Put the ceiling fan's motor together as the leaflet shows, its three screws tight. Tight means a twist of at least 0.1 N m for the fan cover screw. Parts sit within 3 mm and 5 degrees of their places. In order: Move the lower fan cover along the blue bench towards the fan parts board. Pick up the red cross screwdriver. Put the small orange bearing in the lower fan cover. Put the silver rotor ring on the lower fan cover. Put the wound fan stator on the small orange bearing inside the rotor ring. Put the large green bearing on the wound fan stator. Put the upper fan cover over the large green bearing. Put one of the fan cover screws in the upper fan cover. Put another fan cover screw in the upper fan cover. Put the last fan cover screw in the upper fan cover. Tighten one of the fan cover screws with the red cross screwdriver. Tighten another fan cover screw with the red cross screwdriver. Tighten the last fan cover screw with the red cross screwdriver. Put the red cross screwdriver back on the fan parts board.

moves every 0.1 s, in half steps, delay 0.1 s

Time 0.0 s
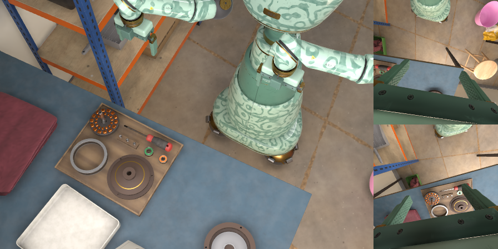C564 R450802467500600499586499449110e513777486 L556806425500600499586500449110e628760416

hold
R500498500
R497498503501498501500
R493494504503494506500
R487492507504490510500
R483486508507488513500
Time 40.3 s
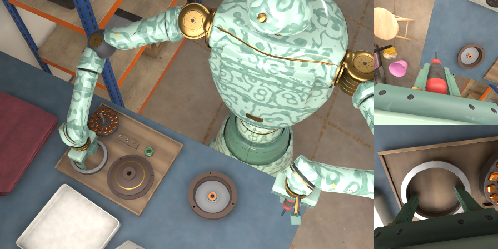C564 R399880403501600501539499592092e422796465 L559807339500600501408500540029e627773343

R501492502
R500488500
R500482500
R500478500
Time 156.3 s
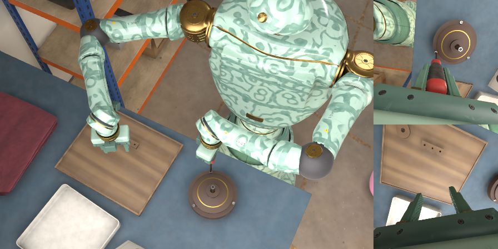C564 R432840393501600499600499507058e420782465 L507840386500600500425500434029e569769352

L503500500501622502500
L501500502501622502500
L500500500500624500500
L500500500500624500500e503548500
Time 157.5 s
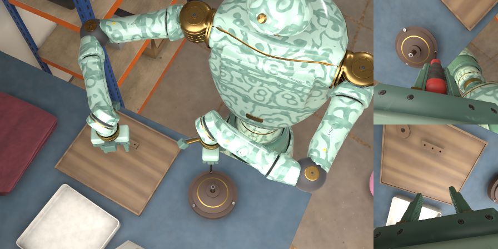C564 R432840393501600499600499507058e420782465 L507840385502600500522500598029e571793354

L500488503501440502500
L498494501500402500500
L500498500502382499500
L501498502500380500500
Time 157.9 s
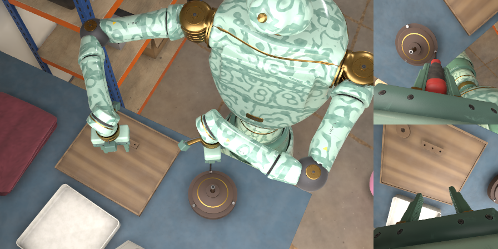C564 R432840393501600499600499507058e420782465 L507838385501600501473500596029e570786352

L501498502500380500500e498464494
L500498503500380500500
L500498500500380500500
L500498500500380500500
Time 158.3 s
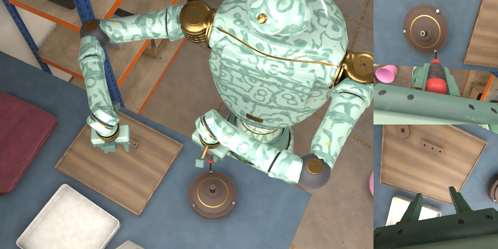C564 R432840393501600499600499507058e419782465 L507838386500600501408499540029e570777351

L501498502500380500500
L501498502500380500500
L500496500500380500500
L500496500500380500500
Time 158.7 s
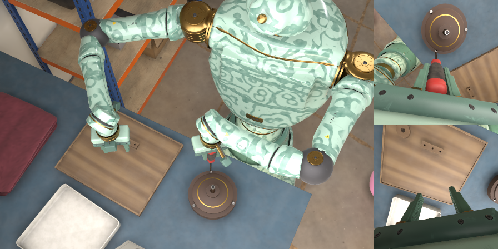C564 R432840393501600499600499507058e419782465 L507838386499600501411499455029e569768352

L500498500500380500500
L500500500500380500500
L502498499500380500500e494462512
L503498500500380500500
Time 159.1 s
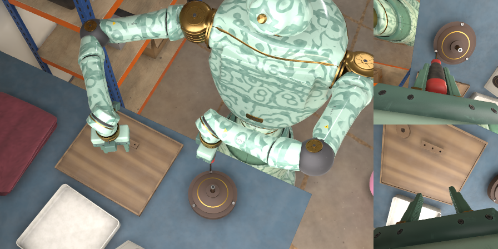C564 R432840393501600499600499507058e419782465 L506838386499600499477499403029e567758354

L501498502500380500500
L500498500500380500500
L500496500501380502500
L502498499500380500500
